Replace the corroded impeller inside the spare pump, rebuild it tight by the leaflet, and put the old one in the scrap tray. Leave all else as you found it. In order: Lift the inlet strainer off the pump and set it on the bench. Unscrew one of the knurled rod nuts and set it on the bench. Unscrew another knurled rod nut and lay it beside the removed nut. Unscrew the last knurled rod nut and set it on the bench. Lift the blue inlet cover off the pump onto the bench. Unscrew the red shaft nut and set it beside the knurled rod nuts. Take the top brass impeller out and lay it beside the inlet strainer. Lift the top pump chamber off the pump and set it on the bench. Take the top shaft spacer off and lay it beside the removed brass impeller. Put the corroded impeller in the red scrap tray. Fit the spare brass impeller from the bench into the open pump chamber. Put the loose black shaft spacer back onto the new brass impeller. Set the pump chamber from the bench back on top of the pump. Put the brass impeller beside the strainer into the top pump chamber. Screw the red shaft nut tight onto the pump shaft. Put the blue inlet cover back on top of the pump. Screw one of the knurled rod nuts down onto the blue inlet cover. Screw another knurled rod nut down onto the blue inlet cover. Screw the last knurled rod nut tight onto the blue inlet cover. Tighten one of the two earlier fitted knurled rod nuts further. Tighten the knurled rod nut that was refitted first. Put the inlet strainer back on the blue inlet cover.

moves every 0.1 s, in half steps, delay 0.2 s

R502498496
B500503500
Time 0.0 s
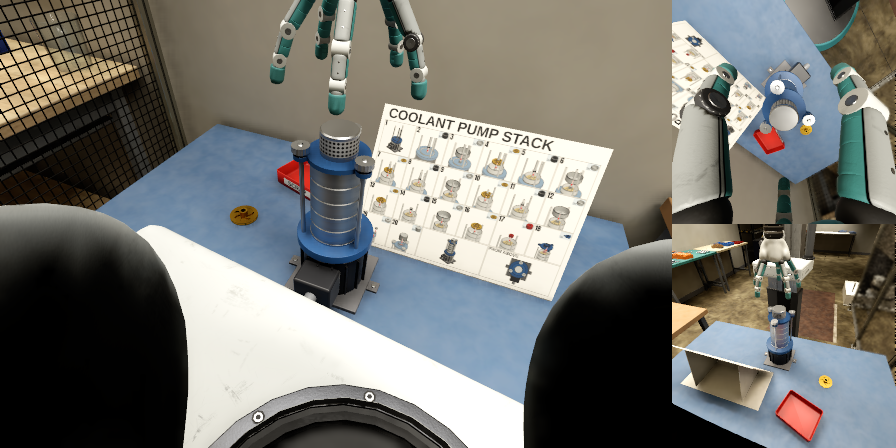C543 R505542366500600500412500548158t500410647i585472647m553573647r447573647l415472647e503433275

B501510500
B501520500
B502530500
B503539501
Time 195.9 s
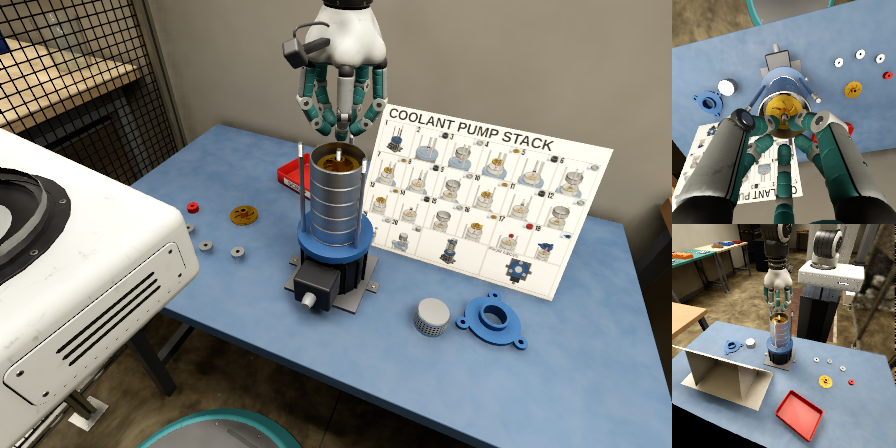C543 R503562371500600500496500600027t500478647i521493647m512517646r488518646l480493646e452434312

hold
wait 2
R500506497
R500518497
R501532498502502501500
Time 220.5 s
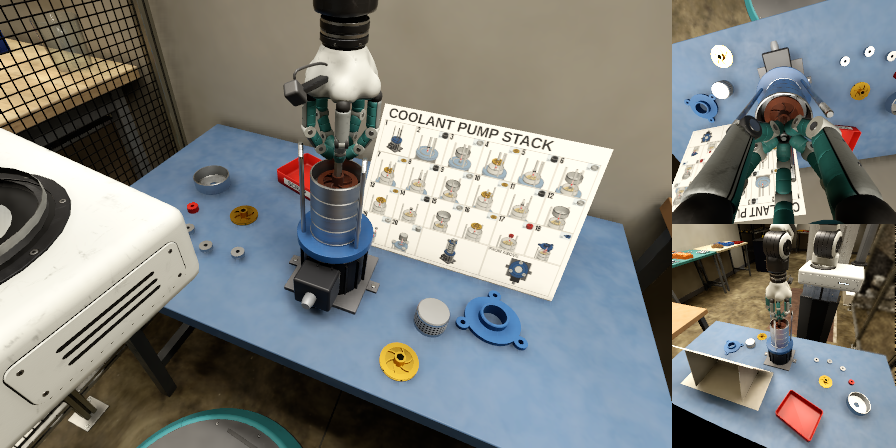C543 R503572371500600500497500600013t500486646i514496646m508512646r491512646l486496646e457436318

R559476435
R574496421
R576500421
R575504419i485504492l515502492
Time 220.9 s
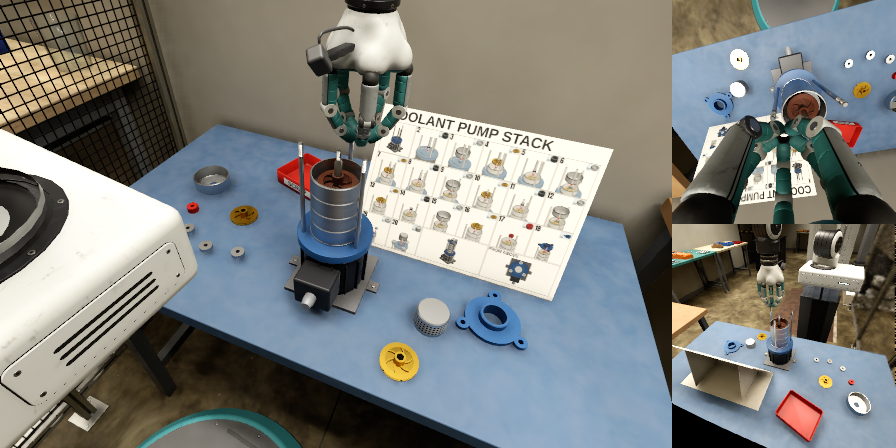C543 R512561362500600500497500600013t500486646i514496646m508512646r491512646l486496646e453433310

R575504419
R575504419
R575506419
R574514421
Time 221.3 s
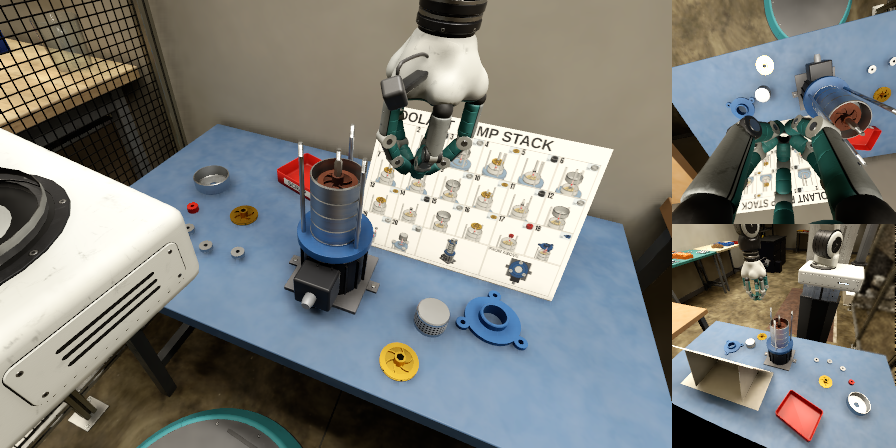C543 R528561345499600500497499600012t500486646i514495646m508512646r491511646l486495646e459434307

R571524424
R567542428
R560558433
R549574447
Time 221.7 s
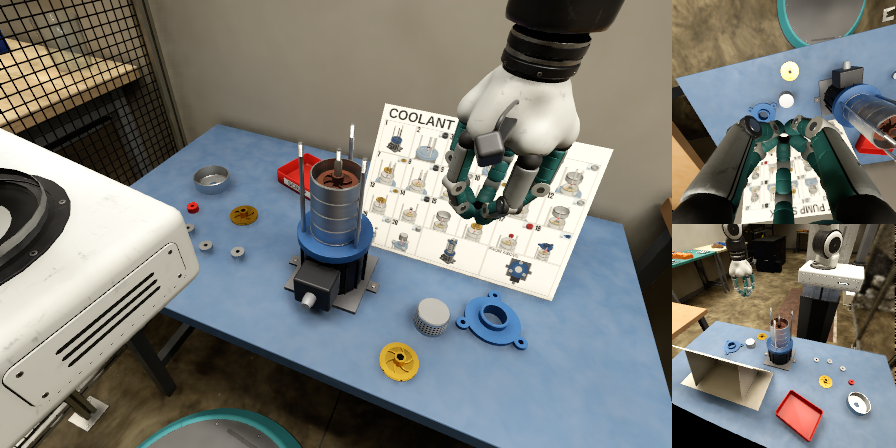C543 R544565328499600500497500600012t500486646i514495646m508512646r491511646l486495646e468437305

R538588459
R524600473
R513604485i485503491r510490492l515504491
R505606494
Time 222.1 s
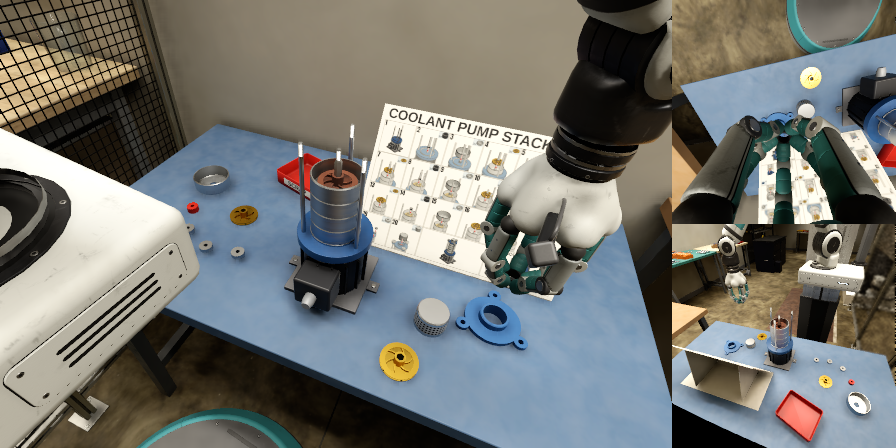C543 R554582317499600500497500600012t500486646i514495646m508512646r491511646l486495646e484445304

R500606497
R496608499
R497606500
R497606500
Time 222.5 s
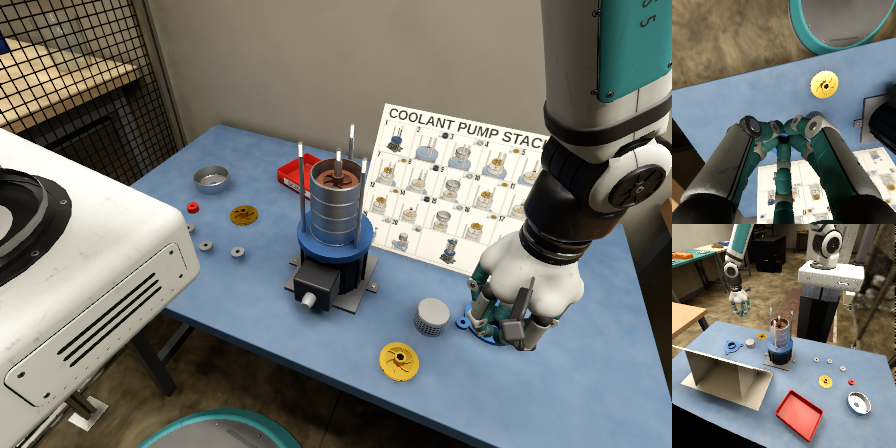C543 R556606316499600500497500600012t500486646i514495646m508512646r491512646l486495646e498457305

R497604500
R496594499
R498580499
R498558499
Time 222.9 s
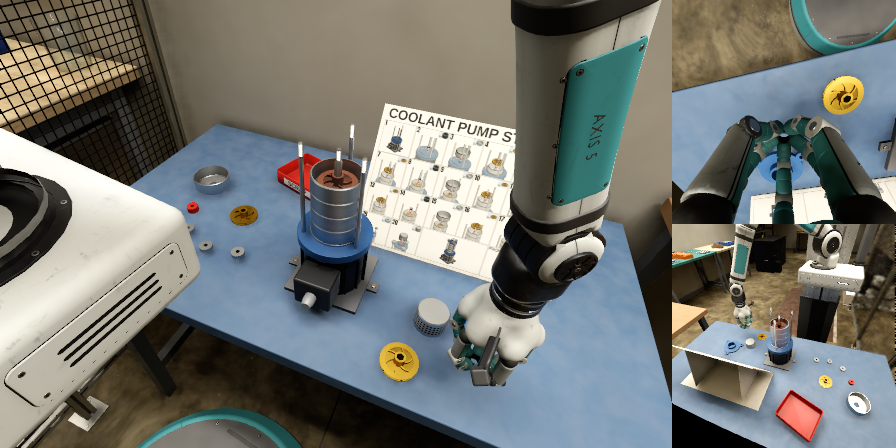C543 R556629316499600500497500600012t500486646i514495646m508512646r491512646l486495646e511473308

R497538500
R497524500
R496518499
hold
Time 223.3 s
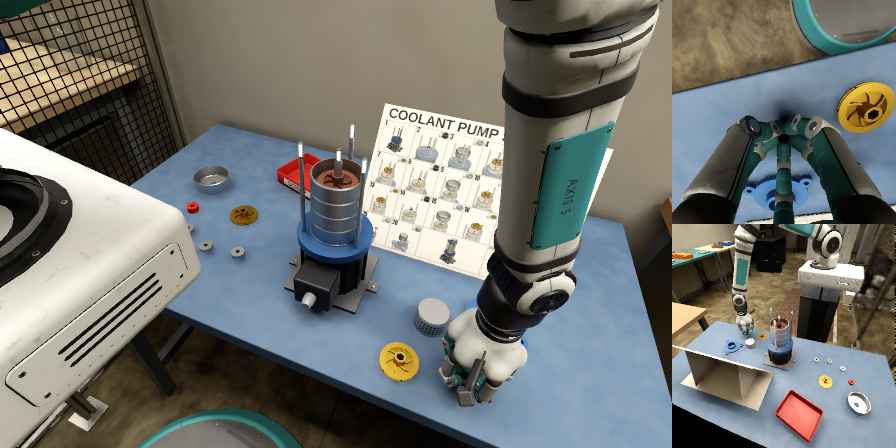C543 R556641316500600500497500600012t500486646i514495646m508512646r491512646l486495646e516484309

R498500499
Ri485504491r509489492l515502492
hold
hold
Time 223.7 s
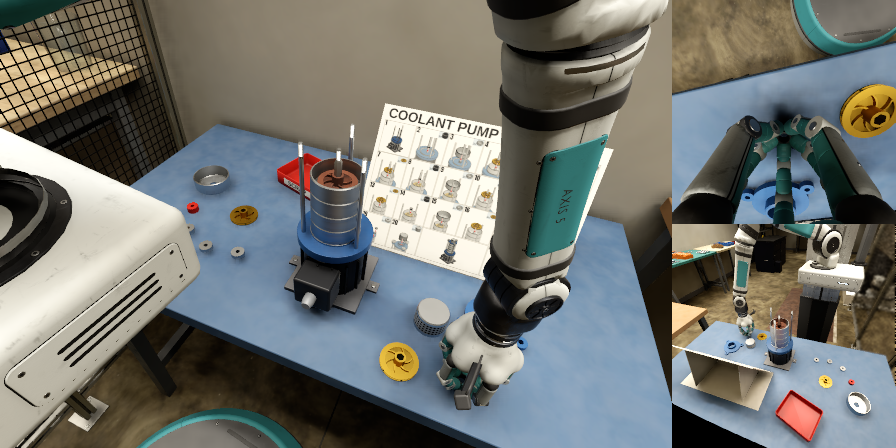C543 R556643316500600500497500600012t500486646i514495646m508512646r491512646l486495646e517486309

hold
R496498499
R494498500
hold
hold
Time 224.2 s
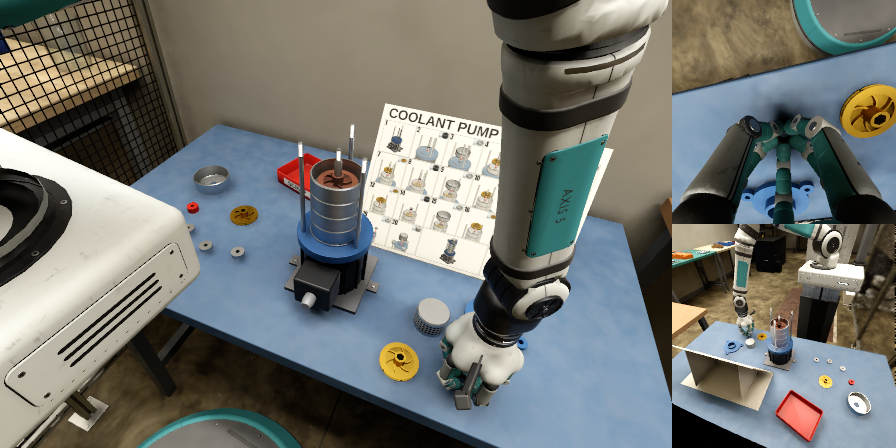C543 R556643316500600500497500600012t500486646i514495646m508512646r491511646l486495646e517486309

hold
R498498499500502500500t500506497i492502496m496494496r505494496l508502496
R498498499500506500500t500500499i499500500m500499500r500499500l501500500
Rt500499500i501500500m500501500r500501500l499500500
Rm500501500r500501500
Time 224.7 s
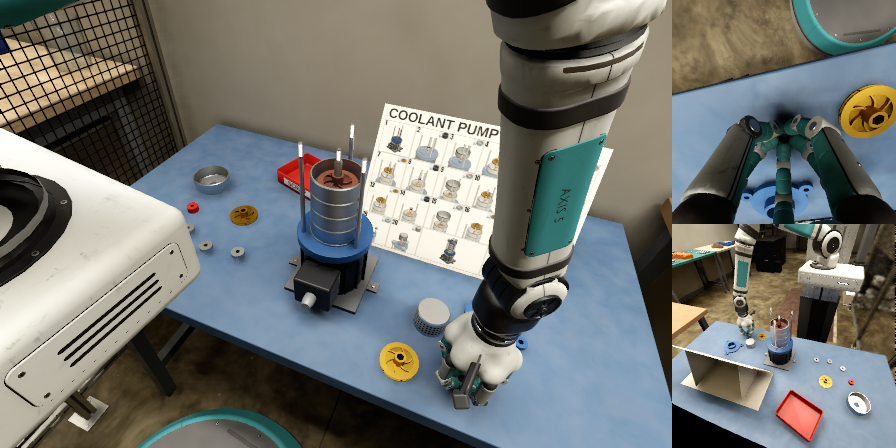C543 R555643316500600500498500600013t500486647i514495646m508512646r491511646l486495646e517486309

Rt500500499i501500499m500501499r500501499l499499499
Rt500499499m501501499r499501499
Rt500495500i504498500m503504500r497504500l495498500
Rt500491500i509497500m505507500r495508500l492497500
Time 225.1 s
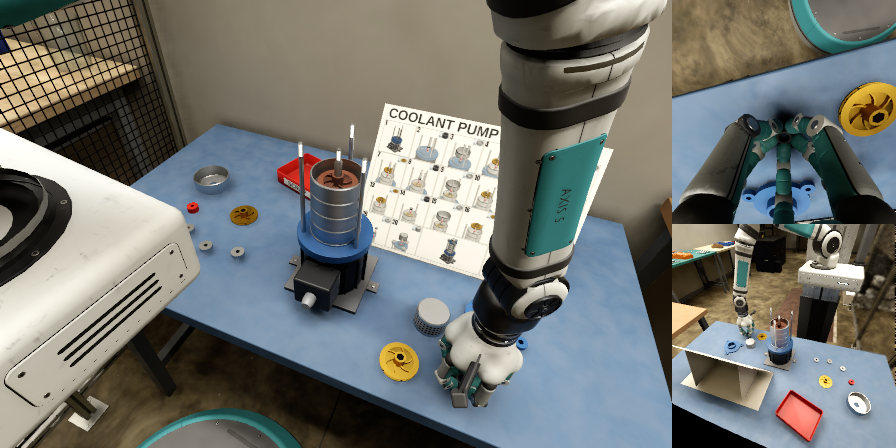C543 R555643316500600500500500600017t500484646i516495647m509514646r490513646l484494646e517486309

Rt500490500i510497500m506508500r494509500l490497500
R497496500t500493500m504506500r496506500l493498500
R497486500m503503501r498503501
R498468499t500502501i498501501m500499501r501499501l502501501
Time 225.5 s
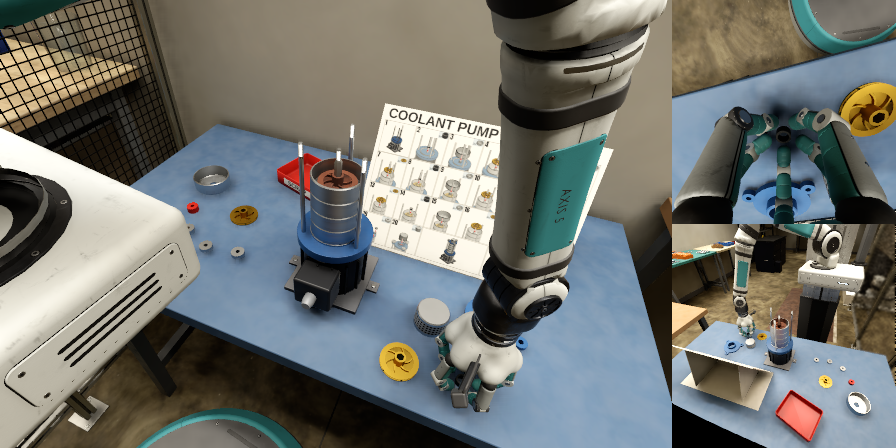C543 R555643316500600500500500600034t500475646i524492646m514520646r485520646l476492646e517486309

R498442499t500504500i496502500m498497500r502497500l504502500
R498420499t500505500m497496500r503496500
R497406500t500503498i496501498m497496498r503496498l504502498
R497400500t500506497i492503496m495493496r505493496l508503496
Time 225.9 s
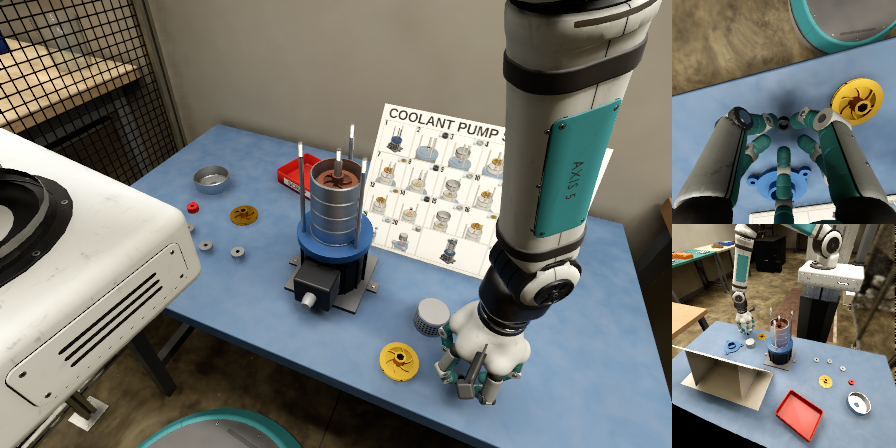C543 R555634316500600500500500600033t500476647i523493647m515520646r485520646l477492647e515481308

R497396500t500499500i501500500m500501500r500501500l499500500
R498396499500498500500t500502500i497501499m498497499r502497499l503501499
R500396500t500505498i493502497m496494497r504494497l507502497
R497396500t500509496i488504494m493490494r507490494l512504494
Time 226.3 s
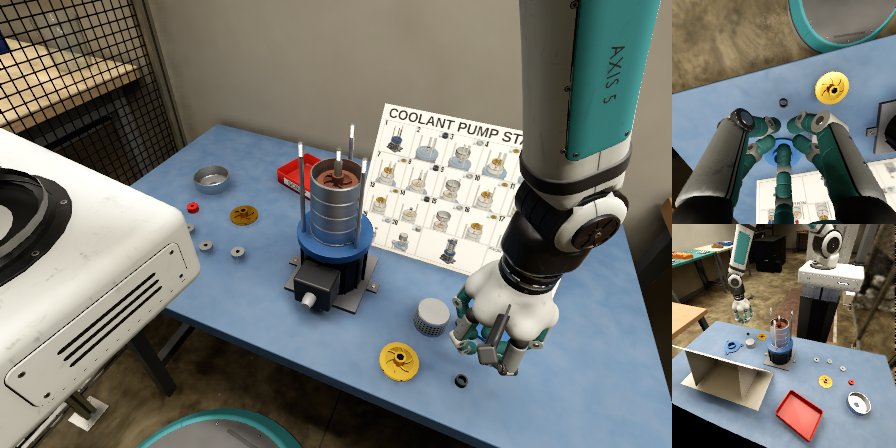C543 R555612316500600500500500600025t500479645i519494645m512516645r488516645l481494645e505464307

R496396502i490503495r506492495
R492396506t500494504i508497505m505507505r495507505l492497505
R485398514
R476404522l491497505
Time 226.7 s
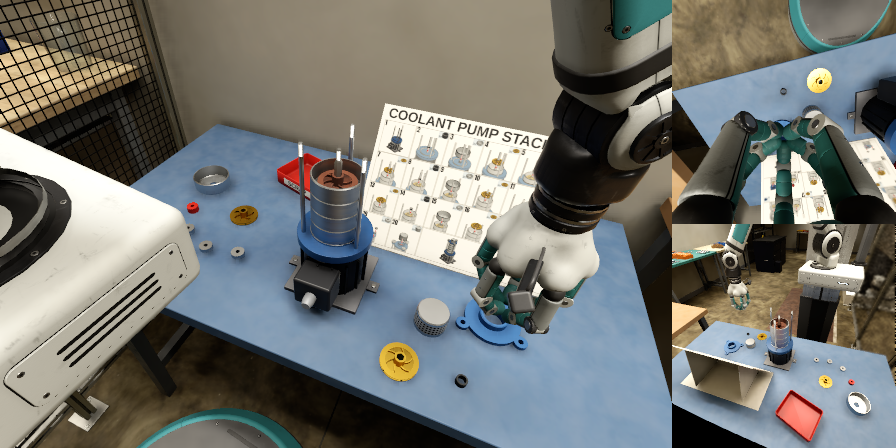C543 R555590317501600500499500600008t500486642i511496641m507509641r493509641l489496641e492451304

R464414535t500497501
R454422547500498500500i501500500
R443438557
R438452563
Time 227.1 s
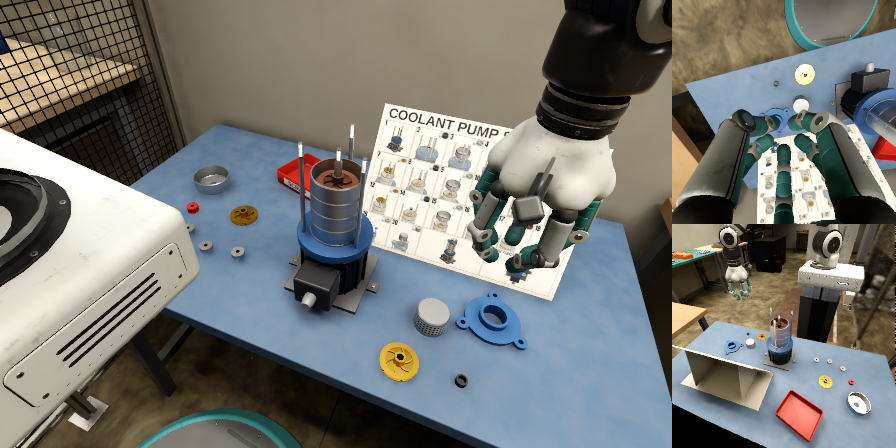C543 R550572321501600500499500600027t500478647i520493647m513517647r487517647l480493647e477441304

R434468567
R430480572
R429488573
R429490573
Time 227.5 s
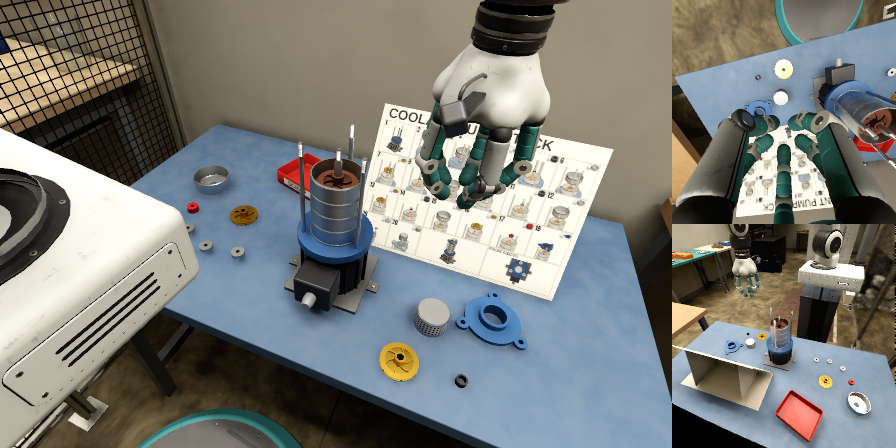C543 R535561337501600499498501600028t500478647i520493646m513518647r487518647l480493647e463435305

R430490572502498501500
R430492572
R429492573
R430494572
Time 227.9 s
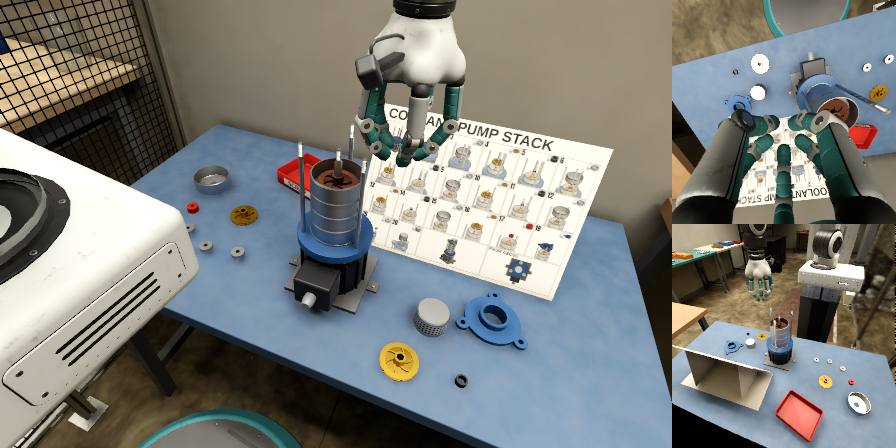C543 R520559353501600499498501600028t500478647i520493646m513518647r487518647l480493647e455433307

R437500564
R449510553
R471518530
R489522509
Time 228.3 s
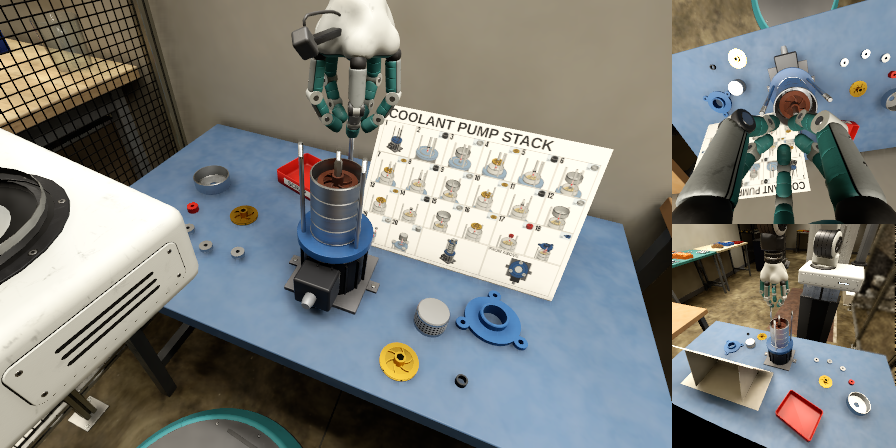C543 R505558368501600499497501600028t500478647i521493646m513518647r487518647l480493647e451433309

hold
R500502497
hold
hold
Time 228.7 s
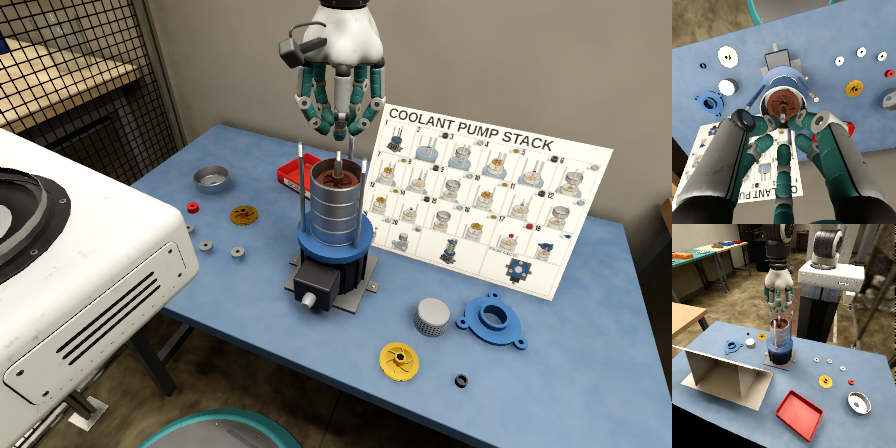C543 R503562371501600500497500600028t500478647i521493646m513518647r487518647l480493647e452433312

R501500498
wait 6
R501498496
hold
R501500496
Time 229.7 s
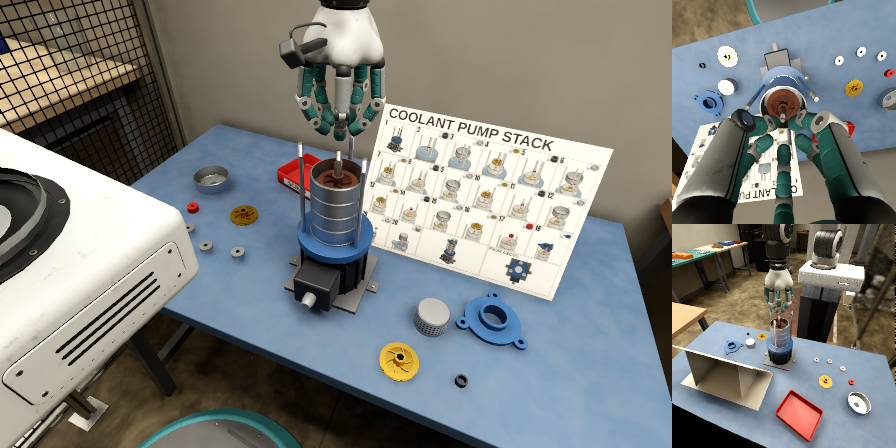C543 R503562371501600500497500600028t500478647i521493646m513518647r487518647l480493647e452434312

hold
hold
R501500498
R501508498500498500500
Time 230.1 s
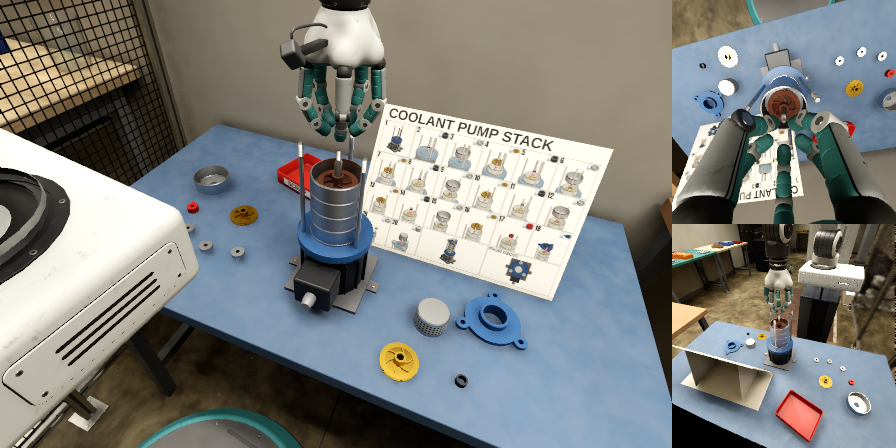C543 R503562371501600500497500600028t500478647i521493646m513518647r487518647l480493647e452434312

R500520497
R500534497
R500546497
R500550497502500501500
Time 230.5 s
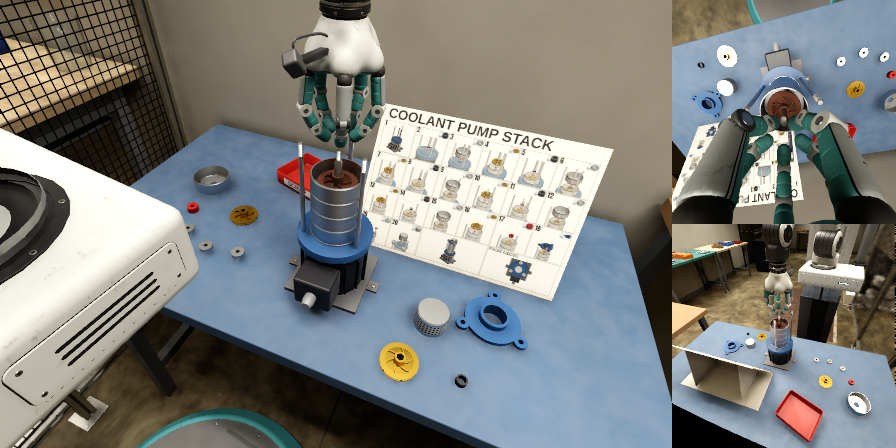C543 R503564371501600500497500600028t500478647i521493646m513518647r487518647l480493647e453434314

R500550497
R500546497
R500542497
R500532497
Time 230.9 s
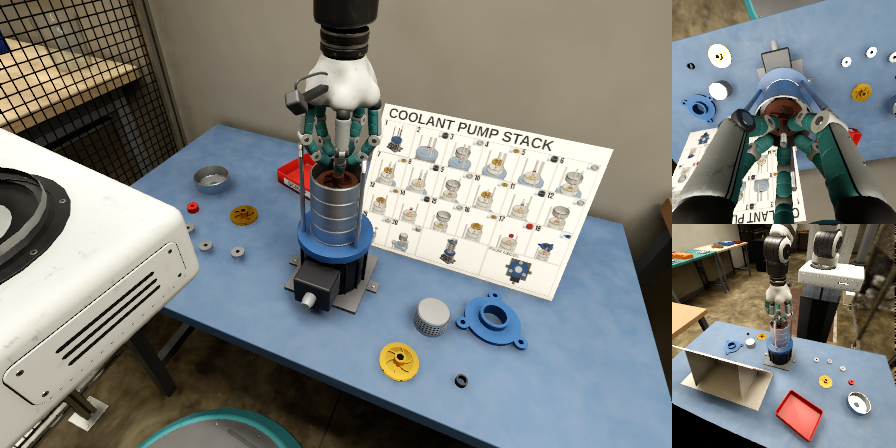C543 R503576371500600500497500600028t500478647i521493646m513518647r487518647l480493647e458437319

R500522497t500502500i499501500m499498500r502499500l502501500
R498512499t500506500i496502500m497496500r503496500l505502500
R498506499r503496500
R500502497t500506500i495502500m497495500r503495500l505502500
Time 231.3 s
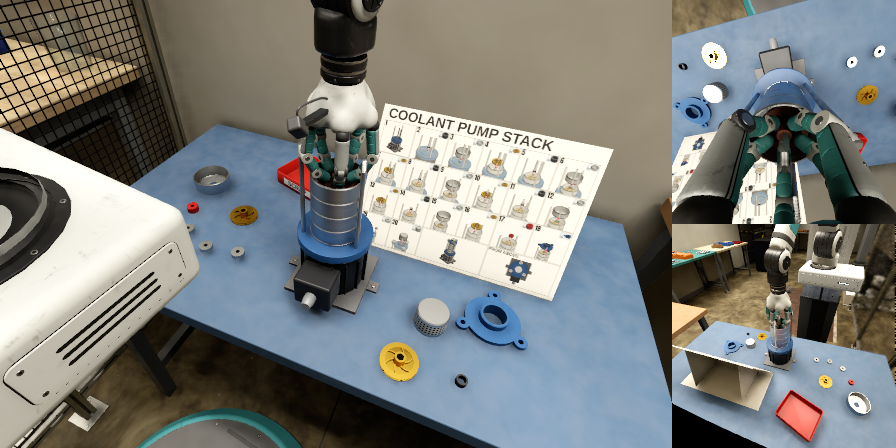C543 R503583371500600500497500600027t500478647i520493646m513517647r487518647l480493647e462439324

Rt500506500i495502500m497495500r504496500l505502500
Rt500506500i495501500m497495500r504496500l505502500
Rt500502499i498500499m498498499r502498499l502501499
Rt500507495i491503494m493491493r506491493l509503494
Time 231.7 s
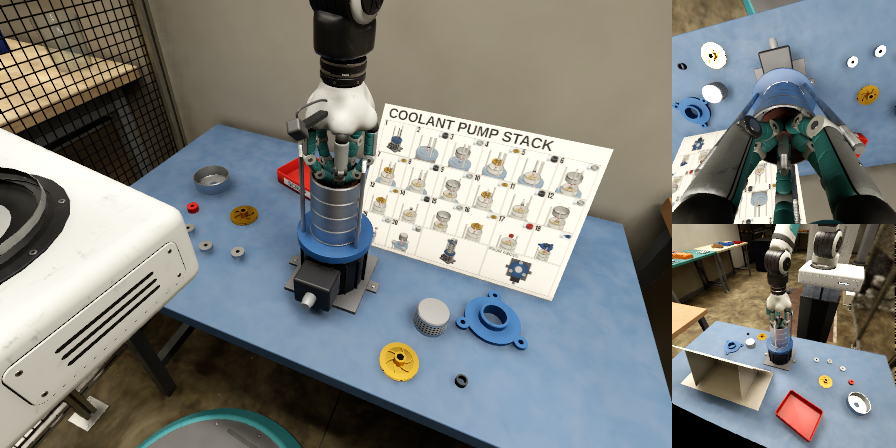C543 R503583371500600500497500600016t500485648i516495647m510513648r490513648l485495647e463440324

Rt500513492i484506489m489485488r511485488l517505489
Rt500516490i480507486m486481485r513482485l521506486
Rr513483487
Ri481507488m487482486
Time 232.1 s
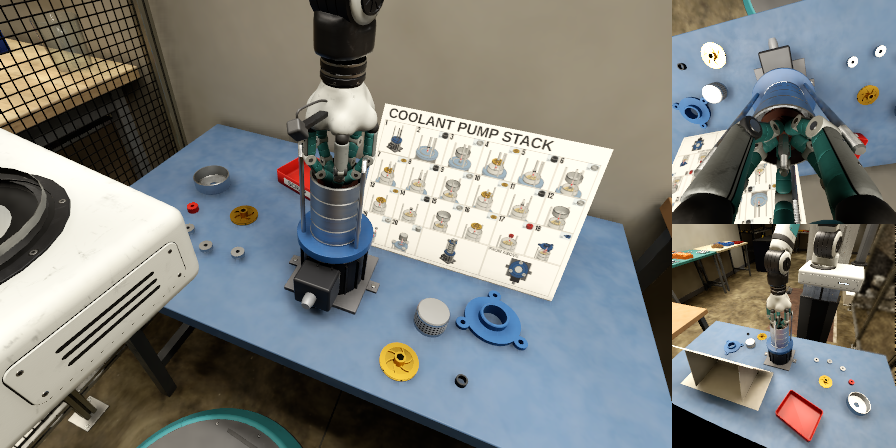C543 R503583371500600500497500600013t500486647i514495646m509512647r491511646l487496646e463440324

R500488497
R500476497i482507488
R500462497
R501448498
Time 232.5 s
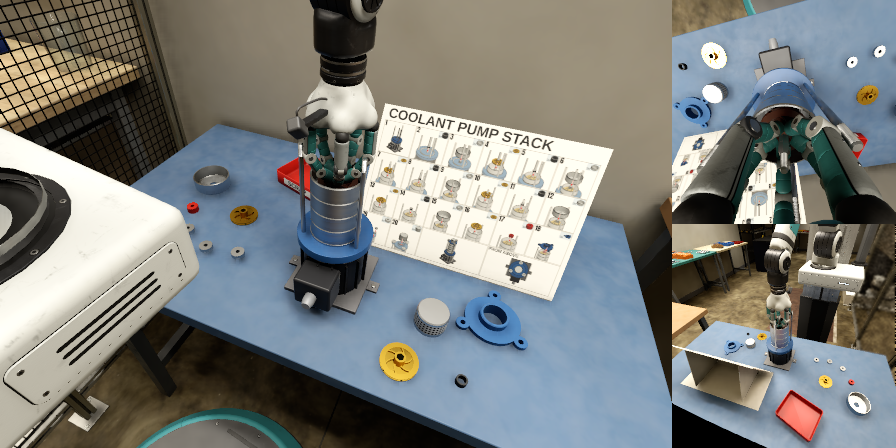C543 R503582371500600500497500600012t500487646i513495646m509512647r491511646l487496646e462440324

R501432498
R499420502
R496420517
R493432536
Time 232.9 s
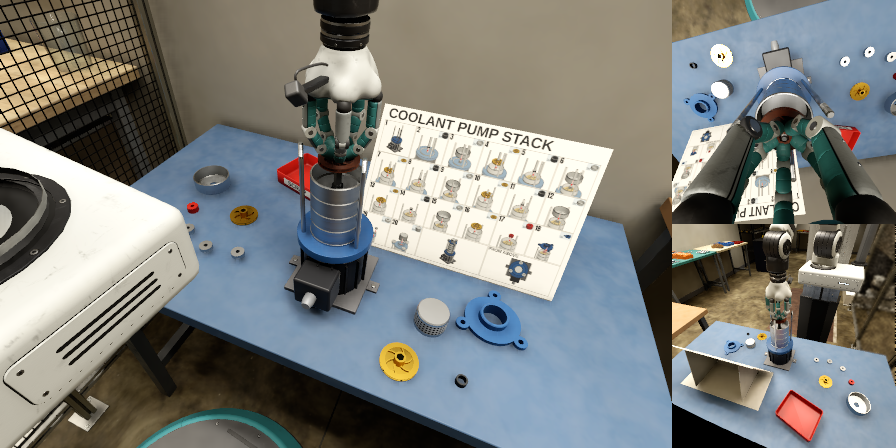C543 R503570371500600500497500600012t500487646i513495646m509512647r491511646l487496646e457436318

R489462565
R484490589
R482504601
R482504601r514484487l519507487
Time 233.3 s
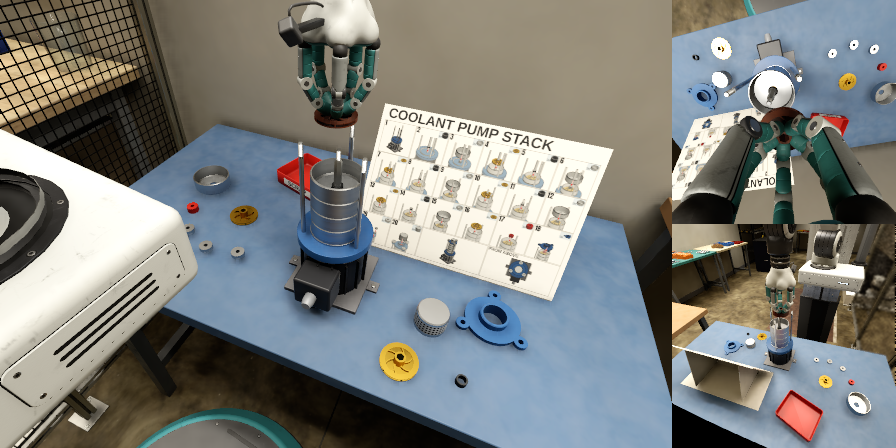C543 R501559382500600500497500600012t500487646i513495646m509512647r491511646l487496646e452434315

R480502596
R480502596
R480502596
R482504598
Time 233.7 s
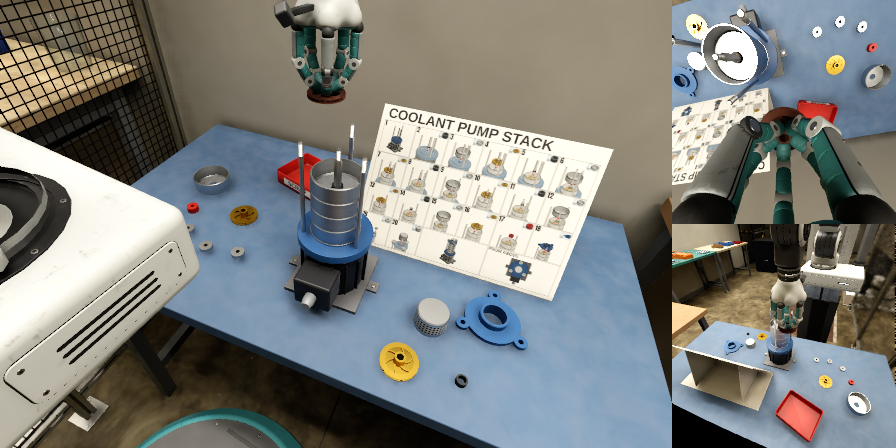C543 R497560404500600499497501600012t500487646i513495646m509512647r491511646l487496646e456440328

R483510596
R483520593
R484536589
R485550582i482508488m487481486
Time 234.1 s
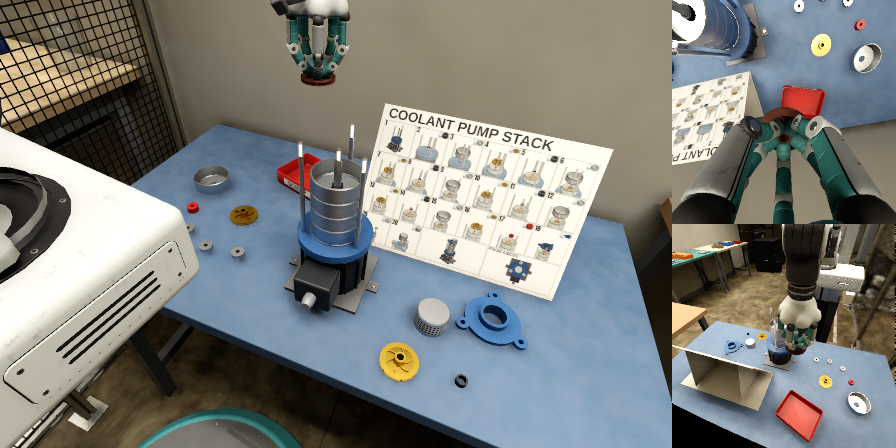C543 R493561423500600499497501600012t500487646i513495646m509512647r491511646l487496646e458448343

R487566568
R490578552
R494590534
R497596521
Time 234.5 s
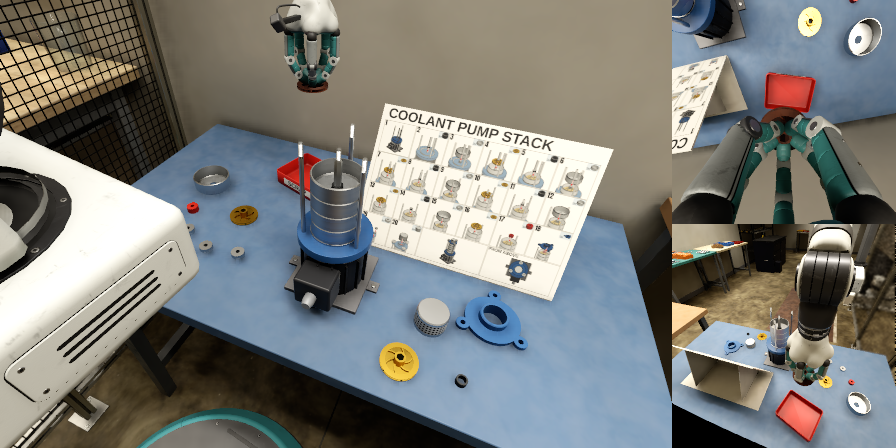C543 R489575443500600499497501600012t500487646i514496646m509512647r491511646l487496646e459461357

R501598508
R500598500
R501592496
R501580496
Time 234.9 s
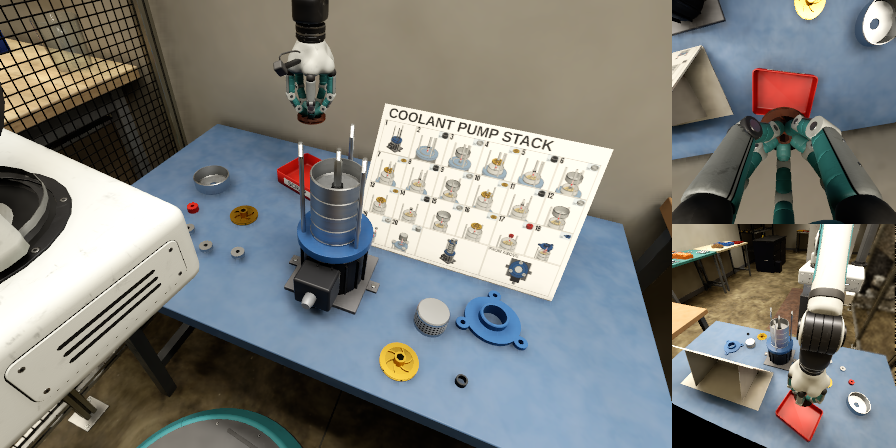C543 R489596448500600500497500600012t500487646i514496646m509512647r491511646l487496646e461475367

R503556497
R501534496
R500512497
R500502497
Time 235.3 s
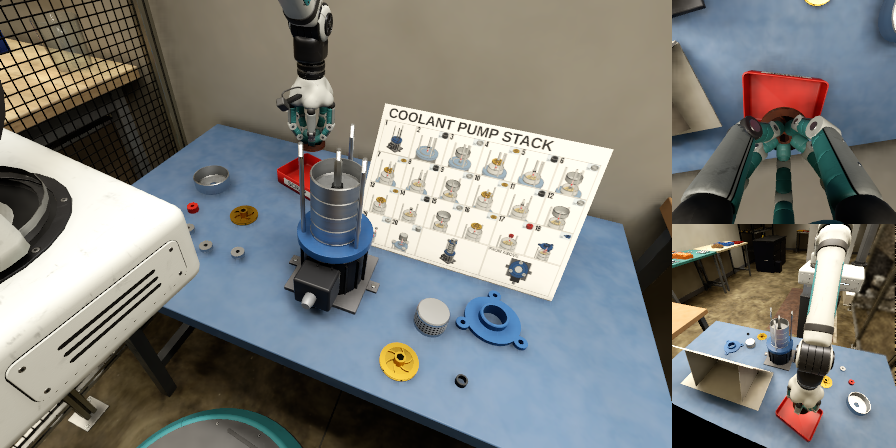C543 R489612448500600500497500600012t500487646i514496646m509512647r491511646l487496646e463485372

hold
hold
Ri483509488m487481485r515485486
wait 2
R500510497
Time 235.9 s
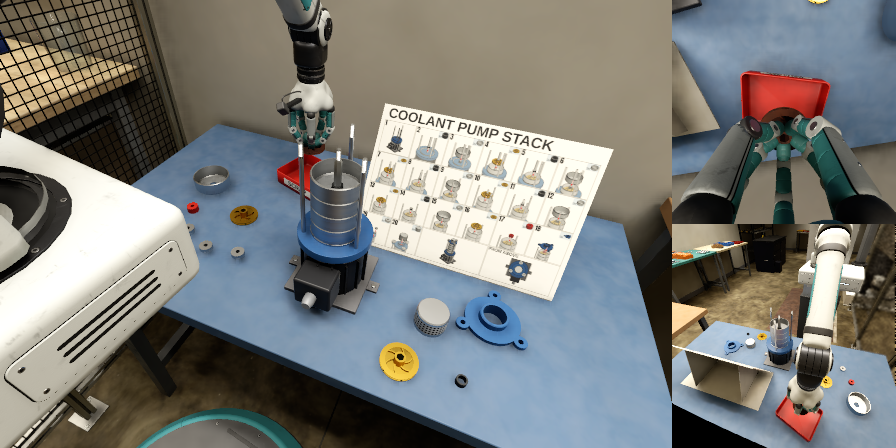C543 R489613448500600500497500600012t500487646i514496646m509512647r491511646l487496646e463487372

R501526496
R503552497
R501570498
R500580497
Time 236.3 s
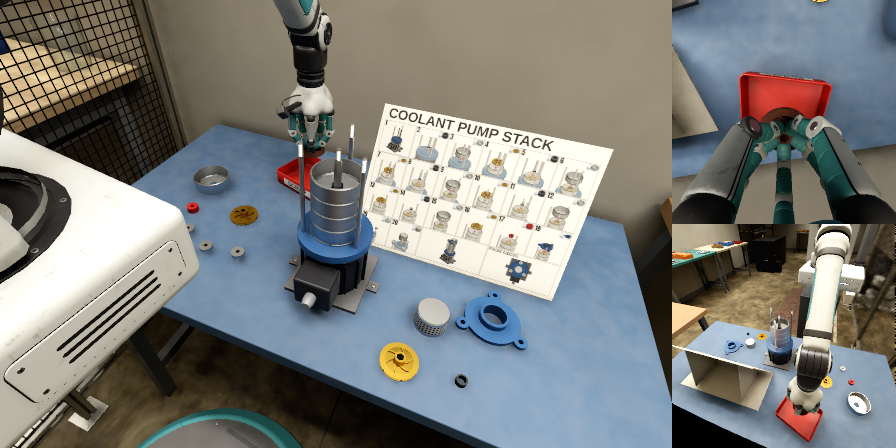C543 R488616448500600500497500600012t500487646i514496646m509512647r492512646l487496646e463489373

R500574497
R501558496
R500540497
R500526497
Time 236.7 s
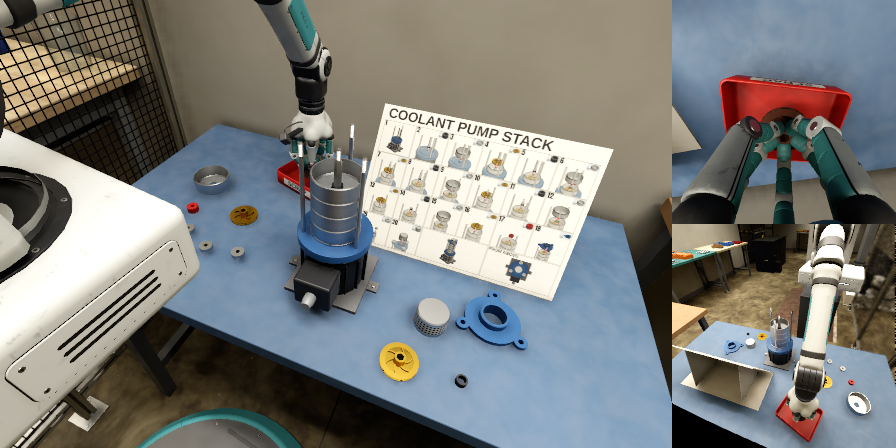C543 R489633448500600500497500600012t500487646i514496646m509512647r492512646l487496646e464501376

R500520497
hold
hold
hold
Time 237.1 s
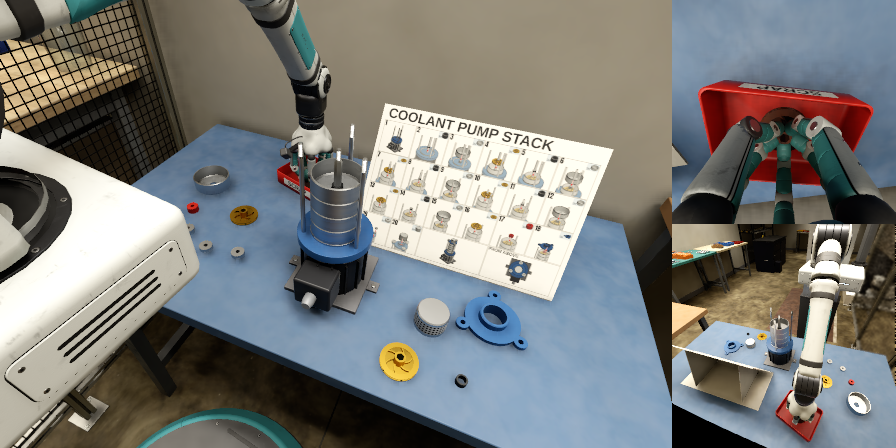C543 R489640448500600500497500600012t500487646i514496646m509512647r492512646l487496646e465507377

R500500497500502500500t500507496i491505494m493490493r508492494l510503494
R500500497500506500500t500501500i499500500m500499500r500499500l501500500
Rt500499500i501500500m500501500r500501500l499500500
hold
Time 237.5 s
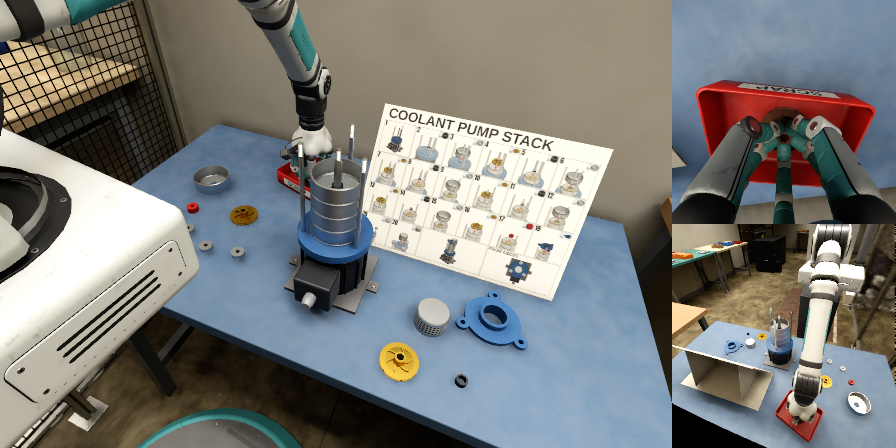C543 R489640448500600500497500600013t500487646i514496646m509512646r491512646l487496646e465508377

Rt500499499i501500499m500501499r500500499l500500499
Rr499501499l499500499
Rt500495500i505499500m503504500r497504500l495498500
Rt500489500i509498500m505508500r494508500l490496500
Rt500485500i511497500m508512500r493510500l489496500
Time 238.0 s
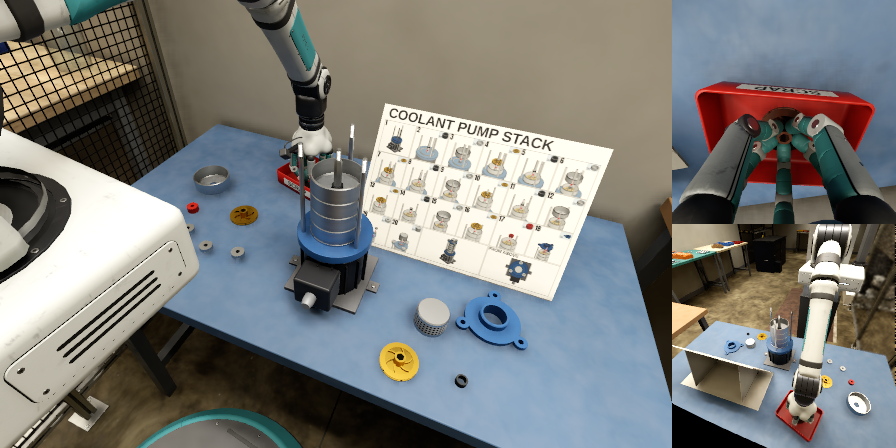C543 R489640448500600500499500600017t500485646i516495646m511514646r490513646l485496646e465508377

Rt500486500i507497500m507511500r493510500l491497500
R501492496t500490501i503499501m506509501r497505501l496498501
R501480496t500493501i501499501r499501501
R500456497500500500500t500504501i497501501m498497501r502497501l503501501
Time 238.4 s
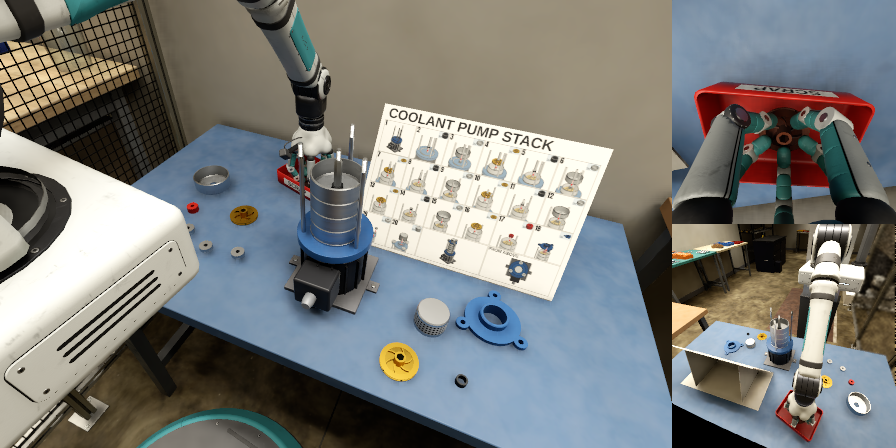C543 R488640448500600500499500600040t500471646i525492646m517523646r484522646l475492646e464508377

R495434493t500511500i496501500m494491500r503496500l504502500
R476434476t500511500i495502500r503496500l505502500
R451450455500498500500t500504500m497496500r503496500
R432468441t500501499i498501499m499498499r501499499l502500499
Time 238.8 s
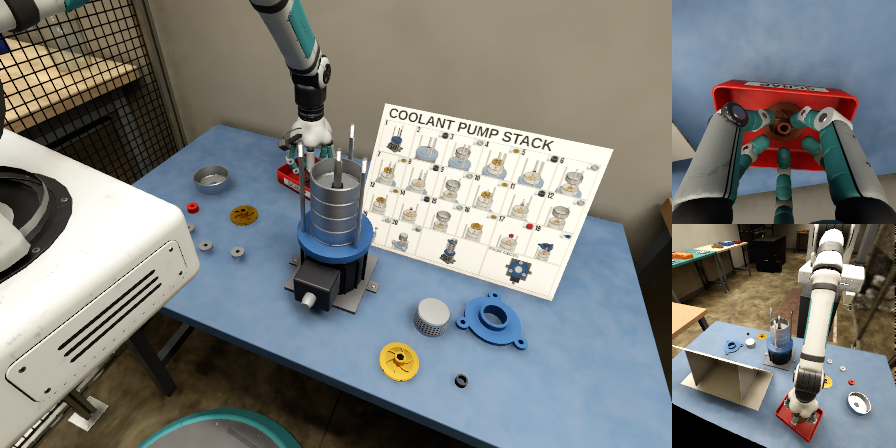C543 R488632447500600500499500600041t500471647i524492647m517524647r484522647l476492647e464500376

R426482436t500507497i490503496m494492496r506492496l510503496
R426490433499498502500t500502500i499500500m499498500r501499500l501500500
R424492432t500503499i495502498m497496498r504495498l505502498
R424492432t500497502i505498502m502503502r498503502l495499502
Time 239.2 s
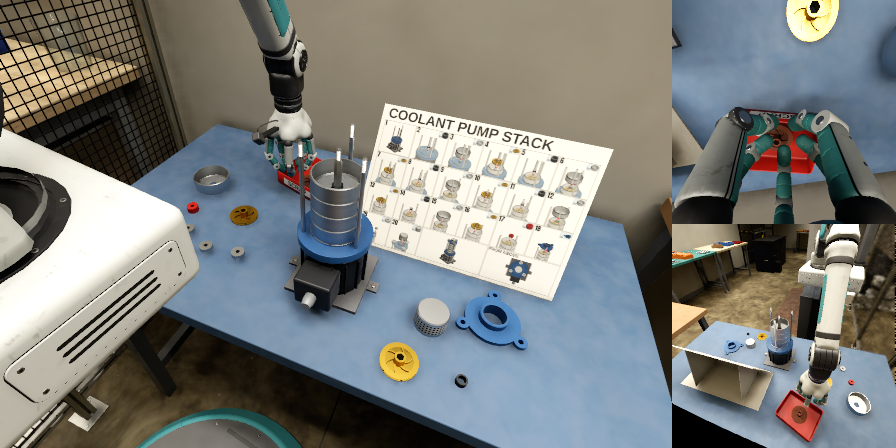C543 R475625436500600501498499600028t500478646i519494646m513518646r487518646l480493646e457484372

R424492432500498500500t500498501i504499501m501502501l496499501
R430498437r498503502
R438506446
R460514463
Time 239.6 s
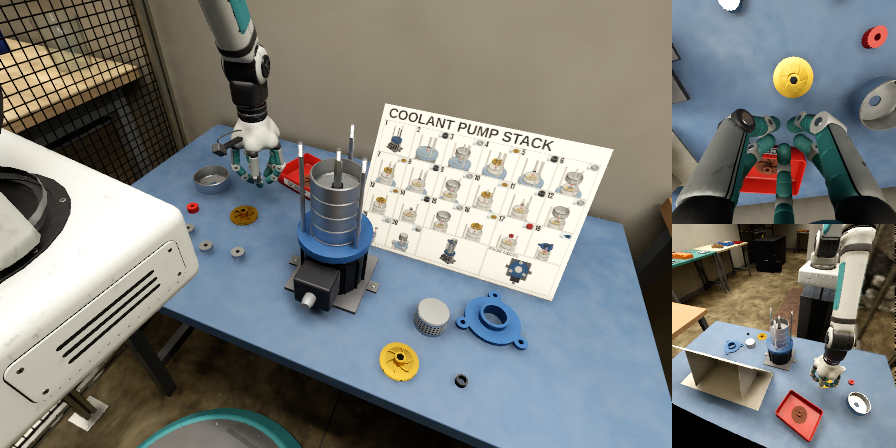C543 R458623422500600500497500600026t500478646i519494646m512517646r488517646l481494646e449474369

R483520483
R497518495499500502500
R500506497
hold
